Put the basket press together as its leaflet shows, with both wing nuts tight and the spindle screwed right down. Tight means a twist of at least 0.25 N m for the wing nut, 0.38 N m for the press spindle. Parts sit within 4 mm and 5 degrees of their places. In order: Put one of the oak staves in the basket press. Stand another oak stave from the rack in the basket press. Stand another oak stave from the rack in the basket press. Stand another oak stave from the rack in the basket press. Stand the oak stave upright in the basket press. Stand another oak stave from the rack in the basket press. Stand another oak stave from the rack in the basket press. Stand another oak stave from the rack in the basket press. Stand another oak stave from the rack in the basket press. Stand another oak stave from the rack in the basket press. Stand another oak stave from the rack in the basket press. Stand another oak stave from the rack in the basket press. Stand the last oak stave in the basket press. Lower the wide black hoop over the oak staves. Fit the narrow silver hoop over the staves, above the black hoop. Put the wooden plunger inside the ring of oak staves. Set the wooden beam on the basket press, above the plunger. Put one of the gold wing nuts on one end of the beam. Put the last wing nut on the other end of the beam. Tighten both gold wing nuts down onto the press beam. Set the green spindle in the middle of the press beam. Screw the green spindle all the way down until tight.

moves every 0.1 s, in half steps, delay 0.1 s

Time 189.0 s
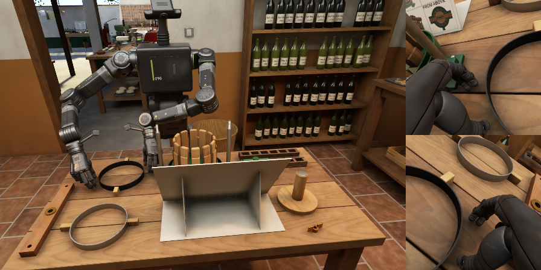C527 R376661465522597507532500405058t515510625i524583625m506583625r490540566l479539560e328598554 L430661489480597487446500584058t515490624i524417626m506417625r490459566l478461560e501593524

R521502511 L481500496e480520510
R521502511 L480500497e478520510
R520500512 L481498495e478516509
R520500512 L483498494500498500500e479514508
Rt503500500 L486498497t503500500e483510506
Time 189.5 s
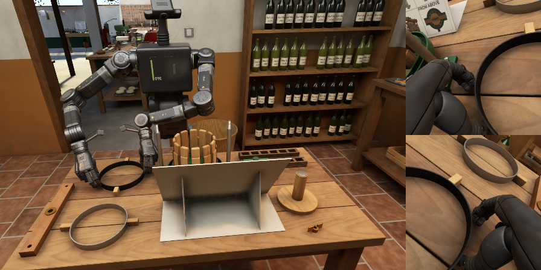C527 R380662467522597507531500405058t511510624i522584625m506583625r490540566l479539560e328599555 L426662488481597487445500584059t511490624i522416626m506417625r490459566l478461560e497597526

R516498507t505500500 L489494498e489504504
R514484508t506500500 L491480499499502503500t508499501e497504503
R514466508t507500500i503498500 L491462499t509499501i503502500e501508504
R515452505t508500500 L491448499t510499501e501508504
R515448505t509500500i503496500 L491446499t511499501
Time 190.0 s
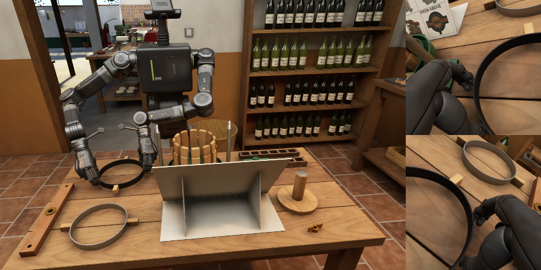C527 R380657467521597507531500405059t511510624i522585625m506583625r490540566l479539560e326596555 L425657488481597488445500584060t510490624i522415625m506417625r490459566l478461560e498599527

R513450506 L491448499t512499501i504503500
R513456506t510500501i504496501e492480495 L489452498t509499501i503501500m500501500
R513472506t511501501i504495501 L489466498t506494500i501503500m500503500r500500499l500499499
R516488507t511501501 L489482500t505488499i500505500m500506499r500500497l501500498
Rt511501500i504495500 Lt506484499i501508500m500507499l501499497
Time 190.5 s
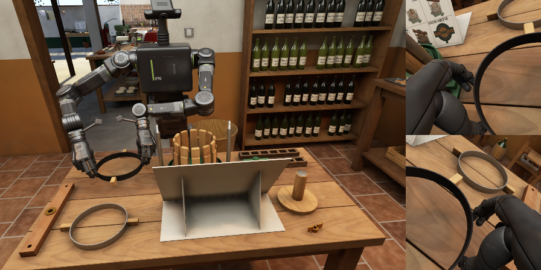C527 R380649467521597507531500405060t514509624i523584626m506583625r490540566l479539560e324593555 L425649488481597488445500584055t508487624i521413625m506421625r490459564l479461558e499596526

Rt507502500i503499500 Lt507489499i502508500m500504499r500500497
R516490509t503507500i501498500m500497500r500500499l500500499 L492488501t507496500i502506500m500499500r500500497l501500497
R519466510t502512500i500496500m500495500r500500497l500500497 L493460503t507499500i502505500m500496500r500500497l500500498
R518436514502500499500t502513499i501494499m500495499l501500497 L496428506499504503500t507501501i502504500r500500497l500500498
R517410521502506499500t504509500i502493500m500498500r500500497 L501406504499510503500t507501501m500497500r500499498l500499499e513458478
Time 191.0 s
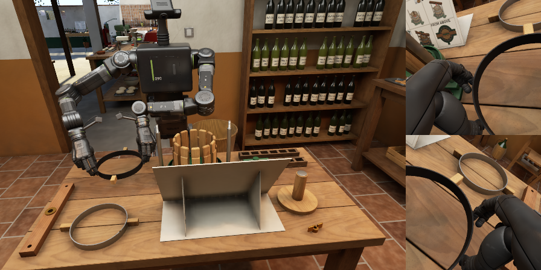C527 R380643468521597507530500405055t510513624i521587625m506579625r490540564l479539557e323590555 L425642488481597488445500584055t508486624i521413625m506421625r490460560l479460554e500594525

R516398530501512497500t505505500i502493500m500501500r500500497l501501497 L506400500499518503500t507501501r500499500l500499500e523448476
R516394537501518497500t505502500m500502500 L509396496499524503500t506501500i503503500r500500502l500500501e530444478
R517394538501522497500t505501500i502493500m500503500r500501497l500501498 L509392495499526503500i503502500m500499500l500501502e531444481
R518396536502522499500t505501500i502494500r499501499 L512392493499526503500t506501500r500500502l500501502e532444483
R521394533499522498500t505501500r499501500l500500501 L515390490499528503500m500499501r500500502l501500502e535442486
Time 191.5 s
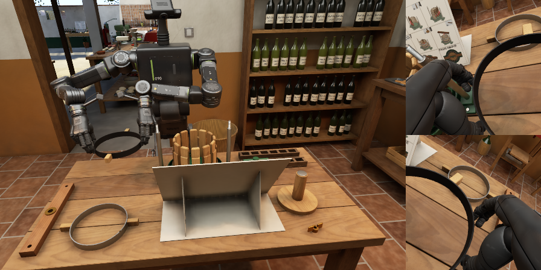C527 R382618475522598504513501401057t510512624i521586625m506581625r490541560l479540554e318580558 L429617487479597491461500592058t508489623i521414625m506419625r490459562l478461556e508581520

R530398529501522497500i503496500m500501500r500500502 L525396486501528502500e541444490
R541398527502524499500t505501500r500500502l500499502 L531398481501528502500t506501501e547446495
R554406524502524499500r500500502l500499502 L543408477501528502500r500500501l500500501e558452501
R567414519500522500500t505500501m500501500r500500502 L555416475499528503500
R585432514499522498500l500500501 L570432471499528503500
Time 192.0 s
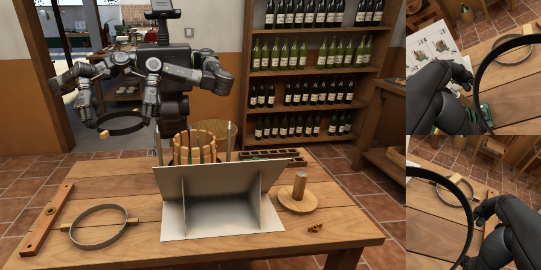C527 R390594480522597499490501400058t510511624i522586625m506582625r490541563l479539557e322578547 L440594481477597497483499598060t509490624i522414625m506418625r490459564l479460558e523569520

R596446510499522498500l500500501 L580444467501528502500t506497501i502503501m500501500
R606460508502522499500r500500501e588490395 L585460465501528502500t506495500i502503500r500500498l500500499
R612468506502524499500t505503500i502496500m500499500e588460400 L584470463499528503500t506495500i502504500m500502499r500500497l500500498
R615476505500524500500t505505500i502495500r500500499l501500499e591440409 L587480464499528503500t506494500
R617484502499522498500r500500498l501501498e592432422 L588486468501528502500t507496501r500500497l501499498
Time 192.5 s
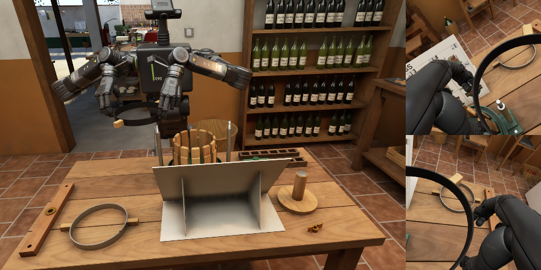C527 R415586481521598495468502405058t510511624i521586625m506582625r490541564l479539557e343573523 L463585471477597503505498600058t508489624i522413625m506420625r490459561l478460556e543566528

R617492504499522498500t505503500r500500497e599428430 L589490470501528502500t507498500i502504500m500499500r500499498
R616498507499524498500i502496500e603430439 L585498471501528502500t507499501r500499500l500500499
R615498505499524498500t506502500r500501500e614424450 L583500470499528503500i502503501r500500501l500500501
R615498503499524498500m500501500r500500501l500500501e616422462 L583498470499528503500t506500501m500499501r500501502l500501501
R615500503499524498500t506501501e618418474 L581500471501528502500i502503500l500501502
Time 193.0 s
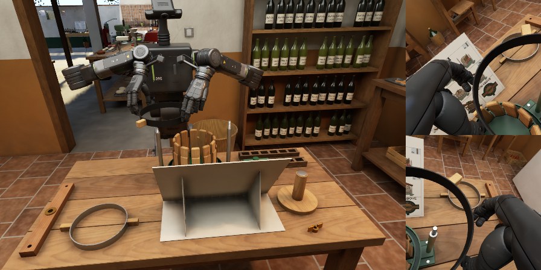C527 R442586482520598491448502415058t509511623i521586625m506582625r490541562l479540556e369554509 L488585462478597508527498596059t509489624i521412626m506419625r490459561l479460555e554567536

R611500504499522498500r500500501l500499501e621426486 L579502472501526502500t506496500i502505500m500501500
R601498500499518498500r500500501l500499501e608430497 L570500477501522502500t506491500i502507500m500504499r499499499l500499499
R587496497499512498500e595440506 L559498486499516503500r500500497l501499498
R550496496t506503500e556466506 L531498497t506495500i502506500m500501500r500500497l501499498
R520492497t506504500m500499500 L503496503500504500500t506498500i502505500m500498500r500499498l500499498
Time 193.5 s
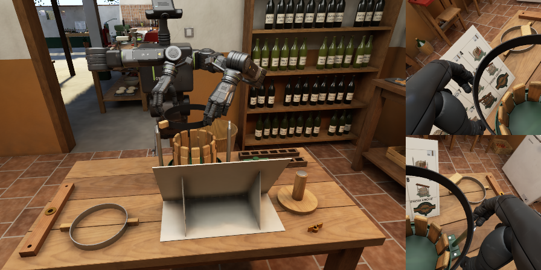C527 R464587482517598489436502423059t509510624i521585625m506583625r490541563l479539557e393539508 L507586456479597512541498591055t509487624i521412625m506422625r490459560l479460555e557567539

Ri502496500r500500499l500501499 Lt506499500
Lt506500500i502504500m500498500r500499501l500501500
Rt506502500 Lt506500500m500498500r500500502l501501502
Ri502497500m500501500 Lt506500501r500501503 B499504496
Rr500500501 Lt506500501l500500502 B497511488
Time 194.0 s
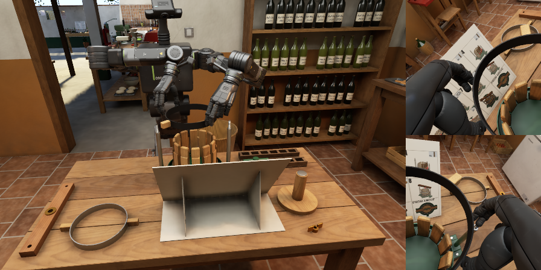C527 R464587482518598489436503423058t509510623i521585625m506582625r490541562l478540556e393539508 L506586456480597512541497591059t509489624i521413625m506419625r490459561l479460555e557567538

R506494500497500499500t506502501l501499501 Lt506500501i502503501r500501502l500500502 B494521478
Rt506501501 Lt506499500 B492529469
Lt506496500i502504500m500501500 B490537461
Rr500500501l500500501 Lt506492500i502506500m500503500r500499498l500500498 B489544454
Lt506492500i502507500m500504500r500500497 B488550448
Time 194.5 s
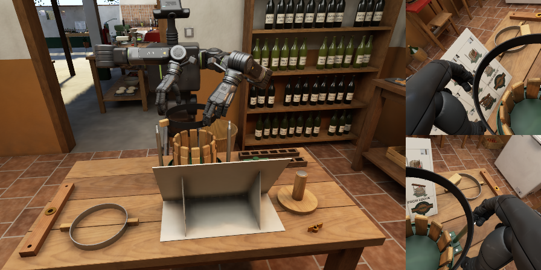C527 R466587486516598486428502431059t509510624i521585625m506583625r491540564l479539557e399539520 L505586455481597514552498585058t509488624i521413625m506419625r490459562l479460557e565567531

R506496498t506503500 Lt506494500i502506500m500502500r500500497l501499498 B487555442
Rm500499500r499500499l500500499 Lt506497500i502505500m500499500r500500497l501499498 B486560437
Lt506499500i502504500r499499498 B486563434
Rt506502501 Lm500498500r500499500 B486564433
Lt506500501r500500502l500501501 B485564432
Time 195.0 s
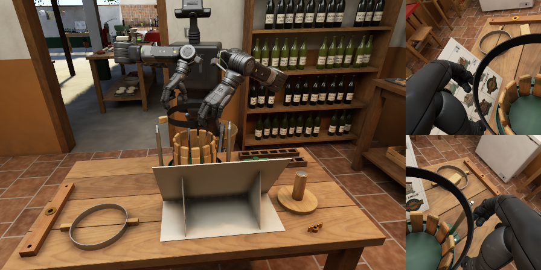C527 R471587492512598483414502449058t509511623i522586625m506582625r490540563l478539557e413539541 L502586454485597518570498571057t510488623i521412625m506420625r490459559l479459553e577567514

Rt506501501m500501501 Li502503500m500498500r500500503l500501502 B485562434
Rm500501500 Lt506500501l500501503 B486562435
Rr500500501l501500501 Lr500500502 B487559439
Lt506499500 B487553444
Rt506502500 Lt506497500i502504500m500501500 B488548449
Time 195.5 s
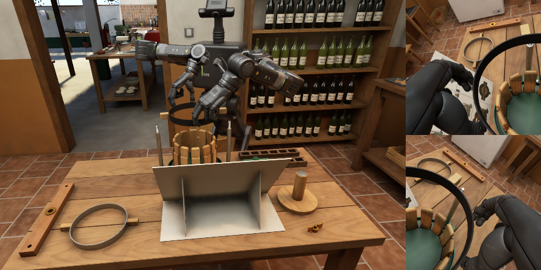C527 R477587497508598480405502470059t509510624i522585625m506583625r490540564l479539558e432539558 L499586453489597521584498554059t509489624i521413625m506418625r490459562l479460557e585567495

Rt506503500m500499500r500500499l500500499 Lt506496500r500500499l500500499 B490542456
Rt506504500i502496500 Lt506497500 B492534465
Rt506503500 Lt505499501 B493525473
Rt506502501i502497501 Li502503501 B495517482
Rt506501501m500501500 Lt505500501m500499501r500500501 B498508491
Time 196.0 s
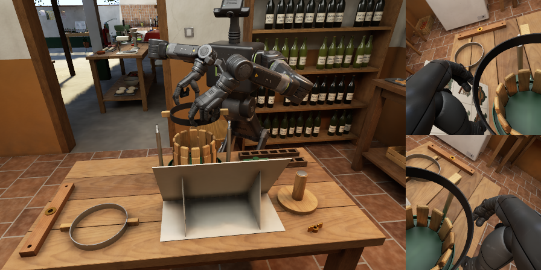C527 R481587499506598480402502481058t509511624i522586625m506582625r490540563l479539557e443539566 L497586453492597523590498544058t509489624i521412625m506419625r490459561l478460556e588567484

Ll501500501
Rr500500501l500500501 Lt506496500i502505500m500501500
Rt506506500i502495500m500498500r500501500l501500500 Lt506492500i502507500m500504499r500500498l500499499
Rt507509500i502494500m500497500r500501498l501501498 Lt506491500m500504499l500500498
Rm500497500r500500497 Lt506493500m500502500r500500497l500500498
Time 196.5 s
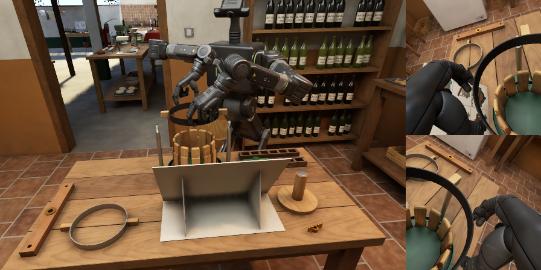C527 R480587500506598479402502482057t509512624i522586626m506581625r490541563l479540557e443539566 L496586453492597522590497543056t510487624i521413625m506421625r490459561l478460555e588567483

Rt506506500m500499500r500500497l500500498 Lt506497500i502505500m500499500r499500497l500499498
Rt506503500i502495500m500501500r500500497l500500498 Lt505499500m500498500r499499498
Rt506502501r500501498 Lt505500500i502504500m500497500r500499500
Rt506502501i502496500m500502500r500501500l500501500 Lr500500502l501501501
Rt506502501r500500502l500500502 Lt506500500l501501502
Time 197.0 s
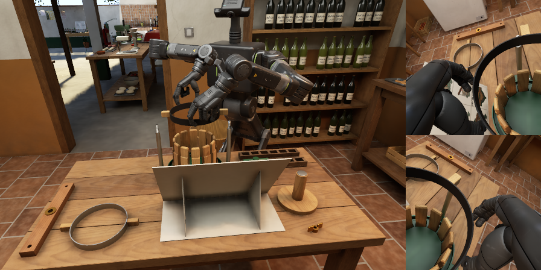C527 R480587500506598479402502482057t509511624i522586626m506581625r490541559l478540554e443539565 L496586453492597522590498543058t509489624i521413625m506419625r490458559l478459553e588567483

R503504497497500499500t506502500 L492504514i503503500r500501503l501501502
R500530500499502498500t506503500r500500502e504496499 L486532514501506502500l500501502
R498558501500504500500t507505500i502495500m500499500e506506493 L480562514503510501500t506500501r500500502l500501502
R502574499500506500500r500500499l501500499e509524486 L482582514504510500500m500499501r500500502e490524502
R508574499500506500500t506503501i502496500e512538482 L486582514503508501500t505500501l500500501e497540508
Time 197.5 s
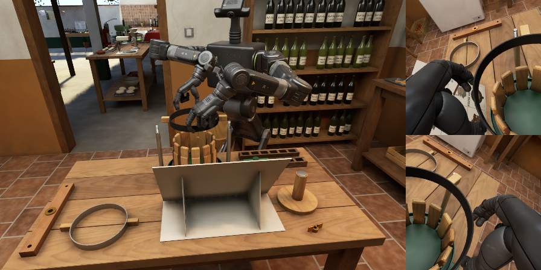C527 R480598500505598480401502485057t509511624i522586625m506581625r490541562l478540556e444541564 L494598453493597524592497540059t510490624i521413625m506418625r490459563l479461557e587571484

R508560499497504499500m500501500r500500499e511532485 L492566514501506502500t505498500
R506542500497502499500t506502500r500500501l500500501e505526492 L495546515t505496500i502504500m500502499r500500499
R504516499 L495518515t506494500r500499498l501499498
R501502497t506503500 Lt506496501r500500497
Lt506498500i502503500r500500498
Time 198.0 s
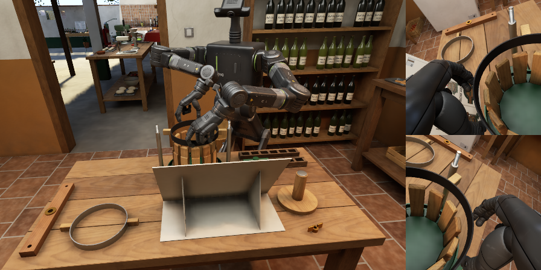C527 R481608501504598481401502488058t509511624i522586625m506582625r490541562l478540556e445547563 L494608453493597524592498538058t510489624i521413625m506420625r490459561l479460556e588577485

Rt506502501 Lt506499501m500499501
Rt506501501i502496500r500500501 Lr500500501
Rl501500501 Lt505500500l500500501
R500496496497496499500t506502500 L496496512503500501500i502503501r500500502
R493498492497490499500t507504500i502496500m500499500 L501498515501494502500t506499500
R484500491498484501500t506505500i502495500r500500499l500500499 L504500516501486502500
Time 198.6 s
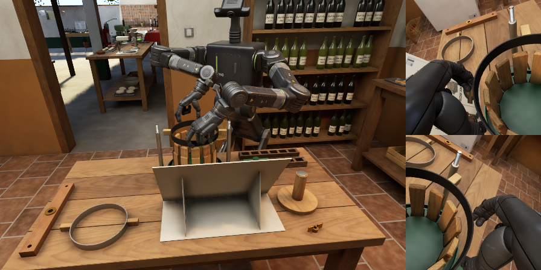C527 R480609500505598481401502485058t509511624i522586625m506582625r490541563l479540557e444547563 L494609453492597524592498540059t509490624i521413625m506418626r490459563l479460556e589577486

R481502490498480501500t506504501i502496500r500500498 L506502517501482502500l500501501
R483506489496480500500t506503501 L506508515501484502500t506497501
R490520491t506502500m500501500 L501522515500490500500i502504500m500501500r500500499l500500499
R497534493497494499500t506501500r500500501l500500501 L496536512t505496501
R501544491i502497500 L495544510t506496500m500501499r500500498
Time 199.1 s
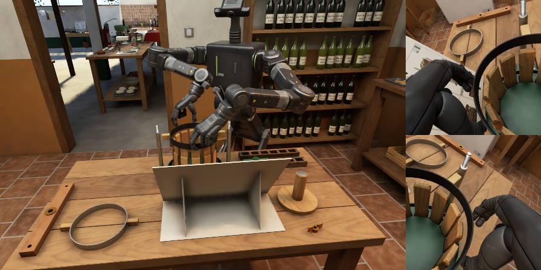C527 R477614499507598481404502474058t509511624i522586625m506582625r490541561l479540556e440549566 L496613454489597522586498551058t510489624i521413625m506419626r490459562l478460556e593580487

R502544493r500500502 L497546510r500499498l501499498
R502534495l501500501e506518493 L496536512
R504528499t506501501e508510493 L495532515t505498500
R502530499r500500501e503516497 L494532513t505499500i502504500m500499500
R501538497l500499501e503526497 L492540514t505500501i502503500r500500501l500501501
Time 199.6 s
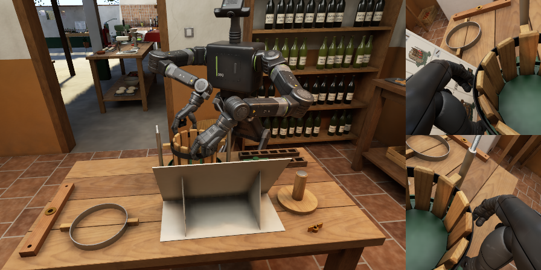C527 R477624499507598481404502473059t509510624i522585625m506582625r490541563l479540557e441555565 L497624453489597522586498551058t510489624i521413625m506420625r490458560l479459554e594584488

R500548496t506503500i502496500e505532496 L492546512r500501502l500501502
R503552497t506505500i501495500m500499500r500500499l500500499e512534491 L494550513
R503550497t506506500r500500497l500501498e510530494 L496550512t505497500i502504500
R503544497t506504500i501496500 L496548512t505493500i502506500m500502500r499500499l500500499
R503532497t506503500 L494536513t505492500m500503500r500500497l500499498
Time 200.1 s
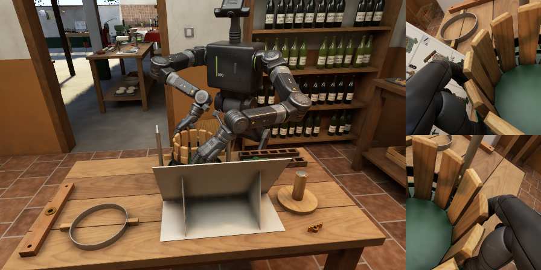C527 R477638499507598481404502473057t509511624i522585625m506581625r490541561l479540556e443563564 L497637453489597522586498551058t510489624i521413625m506419625r490459562l479460556e593589490

R500520496m500501500 L494526513t505494500m500502500
R502508495t506502501i502497500r499500501 Lt505497500i502505500m500499500r500499498l500499498
Rl500500501 Lt505499500i502504500
Rt506502501r500500502 Lt505500500m500498500r500499500l501500500
Li502503500r500500502l501501502
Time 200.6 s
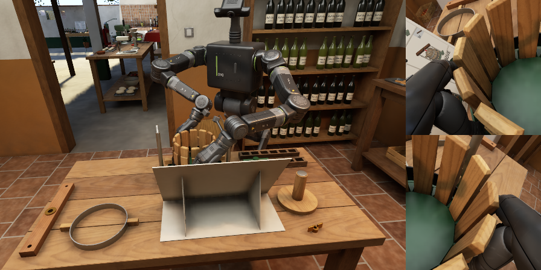C527 R476641499507598481404502473058t509511624i522585625m506582625r490541562l478540557e443565564 L497641454489597522586498551058t510489624i521413625m506420625r490458559l478459553e593591491

R501496497l501499501 L493496509t505500501m500498501
R498496507 L496496501r500501503l500501502
R495496515t506503500 L500496494l500500502
R490496519l500500499 L502494489t504499500r500501502l500500502
R481494522t503510499i500495500m500494499 L503484486t503496499i501503500m500502499
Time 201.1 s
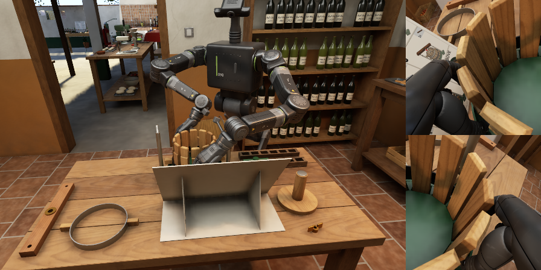C527 R476641501507598480404502473055t514513624i524583625m506582625r490541563l479539557e441565565 L497641452489597523586498550058t514489625i523415625m506418626r490459563l479460557e592591491

R459490527t503524496i499488499m500486498r500500499l500501499 L504458488t501500500m500499500r500500502l500501503
R430488529t504539489i498480497m500479495r500500497l500501498e452480542 L504426494500498500500t500502500r500500502
R406492534t500496501i500499500m500501501r500500503l500500503e441476557 L505400496500494500500r500500502e513456484
R395498538500498500500t498485504i501503501m500505503r500500502l500500502e439480569 L503390501500488500500r500500502e512450482
R390500538500496500500t498479505i501507501m500508503r500500503e440484577 L494388513500478500500
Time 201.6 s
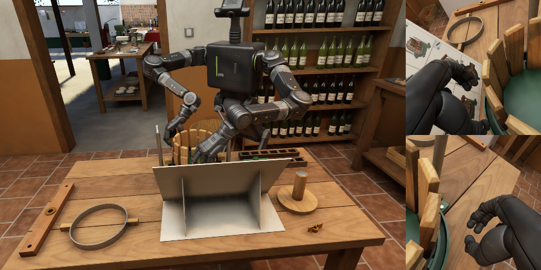C527 R457640508507598480404502472031t516527623i523573625m506573625r490541564l478540558e429561577 L498622449488597522584499554058t515490624i524417625m506417626r490460565l479461560e594583487

R391500535503490501500i500501501r500500502l500500501e445484579 L481400533500468500500
R390502538503482501500e452486581 L463424559498462501500
R392508542505478502500e453486589 L447450580500460500500
R391508546503474503500e461486588 L438468590500460500500
R391508546503474503500e468486585 L435476592500460500500
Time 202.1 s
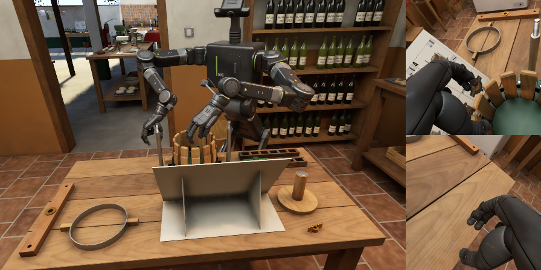C527 R429642518509598485409502458039t515520624i523574626m506574625r490541566l478540559e416557599 L488605464481597516562499578058t515490624i524417625m506417626r490460566l479461560e589577485

R394506541503474503500e477488573 L432482595500460500500
R396510536505474502500e482506569 L430486596500460500500
R399516537506474504500e485516568 L433492592499462498500
R403518537504476505500e491508549 L435492592500462500500
R418520532501484504500e495512532 L435496592500460500500
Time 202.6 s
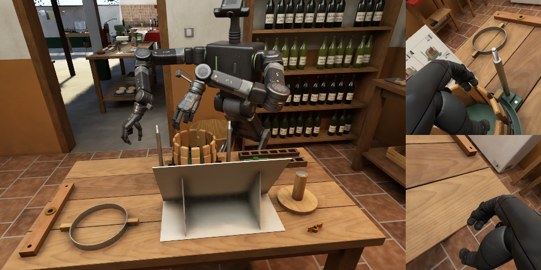C527 R402646528509599491422502438039t515520624i523574626m506574625r490541566l478540559e411557616 L470602488477597508532500595058t515490624i524417625m506417626r490460566l479461560e564577488

R438516522e497522525 L433498592500460500500e375484544
R468510512 L430496591499462498500e378454549
L433496588499464498500e384438555
L443496574498468501500e402440557
L459500554500474500500e429452549
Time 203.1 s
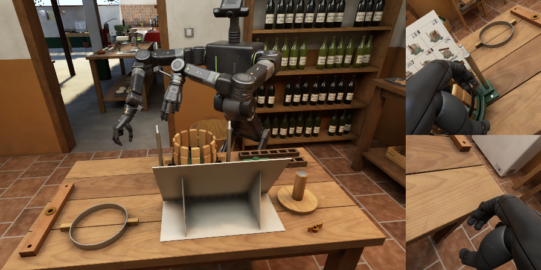C527 R393649531509599491423501436039t515520624i523574626m506574625r490541566l478540559e411560619 L452602510476597499499500600058t515490624i524417625m506417626r490460566l479461560e534567501

L480500527500486500500e463470527
Le485492512
hold
hold
L503498501
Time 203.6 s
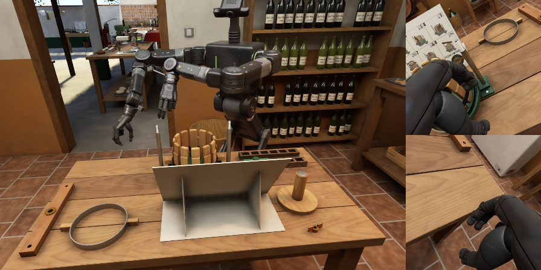C527 R394648531509599491423501436039t515520624i523574626m506574625r490541566l478540559e411560619 L449603513476597498493500600058t515490624i524417625m506417626r490460566l479461560e529564504

B502496504
R501496502 B504491509
B506484516
B509478521
B512473527
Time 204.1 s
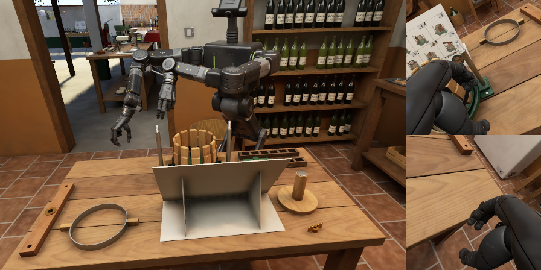C527 R390648526509599492426501433039t515520624i523574626m506574625r490541566l478540559e404560615 L447603511476597497489500599058t515490624i524417625m506417626r490460566l479461560e527564505

B514467532
B516463537
B518457542
B521453547
B522450550
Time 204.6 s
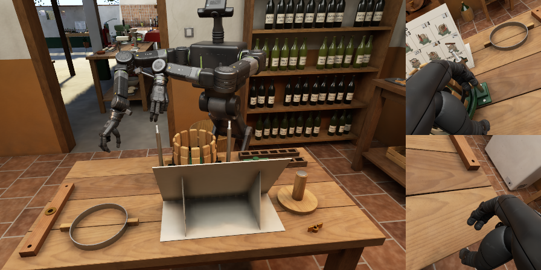C527 R380648510510599493436501423039t515520624i523574626m506574625r490541566l478540559e382560600 L438603502477597494475500597058t515490624i524417625m506417626r490460566l479461560e519564508

B525446554
B526443557
B527441559
B528438561
B529437562
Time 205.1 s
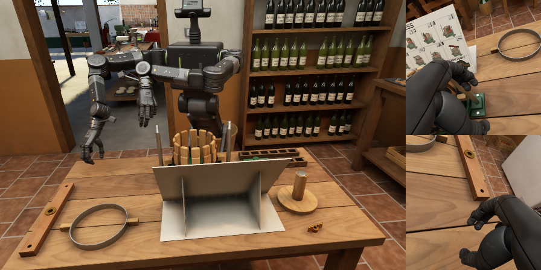C527 R370648483511599495453501412039t515520624i523574626m506574625r490541566l478540559e353560571 L428603487479597489456500590058t515490624i524417625m506417626r490460566l479461560e506564509

B529437564
B529438563
B529438563
B529438562
B528439561
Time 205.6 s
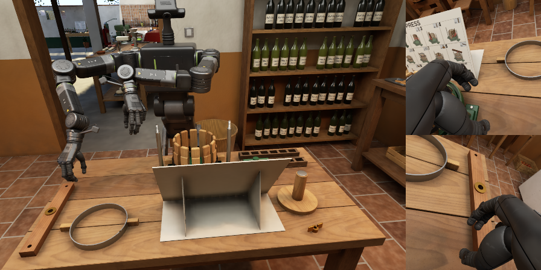C527 R366648451512599498475501403039t515520624i523574626m506574625r490541566l478540559e329560533 L422603469482597485436500577058t515490624i524417625m506417626r490460566l479461560e492564508

B527441558
B526444556
B524447553
B522451550
B520455545
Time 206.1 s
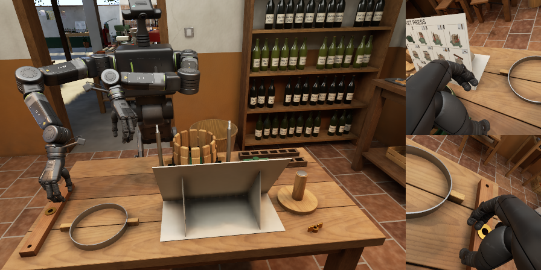C527 R368649423512599500494501400039t515520624i523574626m506574625r490541566l478540559e316560497 L419603452485597482423500563058t515490624i524417625m506417626r490460566l479461560e481564504

B518459540
B515463536
B513469531
B511475525
B508480519
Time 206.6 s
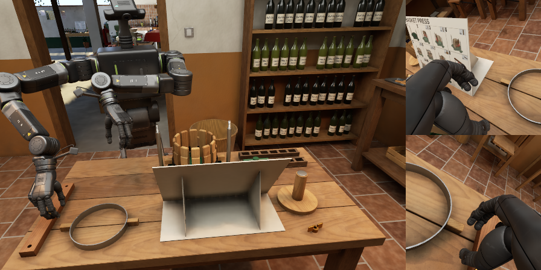C527 R372648407512599502507501400039t515520624i523574626m506574625r490541566l478540559e311560473 L419603441488597480415500553058t515490624i524417625m506417626r490460566l479461560e474564501

B506486514
B503492508
hold
hold
hold
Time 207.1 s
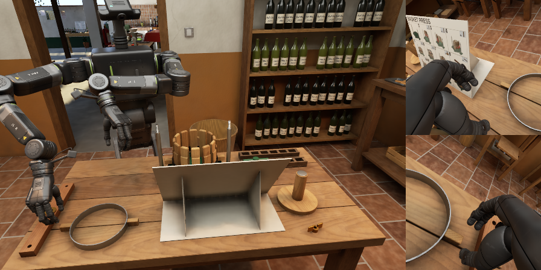C527 R373648403512599502509501400039t515520624i523574626m506574625r490541566l478540559e310560468 L419603439488597479414500551058t515490624i524417625m506417626r490460566l479461560e472564500

hold
hold
hold
hold
hold
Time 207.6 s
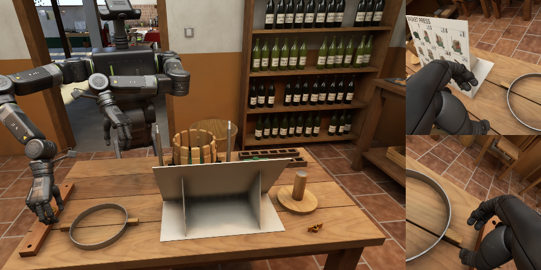C527 R373648403512599502509501400039t515520624i523574626m506574625r490541566l478540559e310560468 L419603439488597480414500551058t515490624i524417625m506417626r490460566l479461560e472564500

R513518501 L503528503e500498500
R523536500 L506560500e503508501
R521530498 L510586498e503528503
L512596498e500550506
L509602501e495568510
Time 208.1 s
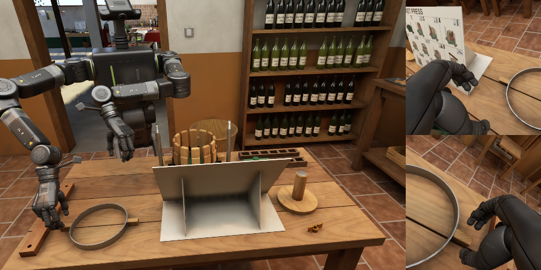C527 R376654402512599502509501400039t515520624i523574626m506574625r490541566l478540559e314563466 L420619438488597480414500551058t515490624i524417625m506417626r490460566l479461560e473569501

R500496504 L508604503e492566512
L507604502e489572517
L507602502e487582522
L506588504e487572522
L505570507
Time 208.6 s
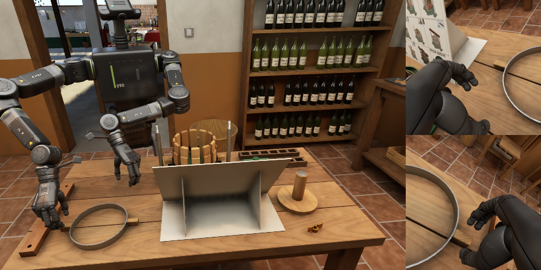C527 R376654403512599502509501400039t515520624i523574626m506574625r490541566l478540559e314563466 L422645438488597480414500551058t515490624i524417625m506417626r490460566l479461560e471588505

L504536505
hold
hold
L501498502
R501500502
R501510497
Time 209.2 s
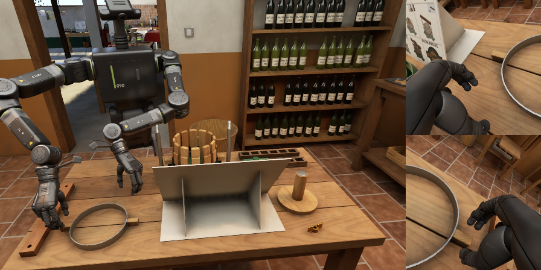C527 R376654403512599502509501400039t515520624i523574626m506574625r490541566l478540559e314563466 L422651438488597479414500551058t515490624i524417625m506417626r490460566l479461560e470591507

R502520493497502499500
R502530493
R502532499
R501520502
hold
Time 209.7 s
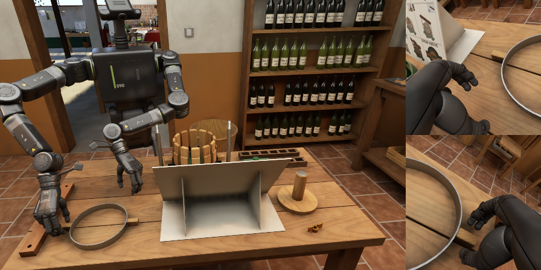C527 R376661401513599501508500400039t515520624i523574626m506574625r490541566l478540559e317568466 L422651438488597480414500551058t515490624i524417625m506417626r490460566l479461560e470591507

hold
hold
R501500502t500502500i500496499m500497500
R503502501500498500500t500504500i500494499m500495500
Ri500495500m500495500
R501498502t500504500i500496500m500495500
